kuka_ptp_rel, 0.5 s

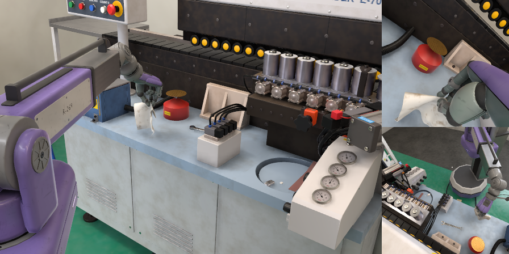R joints -76 88 207 -31 -58 51, 313 753 152, 6 5 -100, 82 56 8, 0, tips 17 44 119, 23 56 122, 6 54 121, -8 28 65, -17 31 57. Torso joints 491. Camera 297 -590 669, 11 90 -41, 99 -11 2

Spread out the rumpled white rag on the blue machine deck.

PTP_REL {A1 0.02, A2 1.22, A3 -35.6, A4 -0.31, A5 -2.83, A6 1.80}
GRIP(0.6)
SET_thumb({thumb_x 0.0, thumb_y 1.3, thumb_z 0.4})
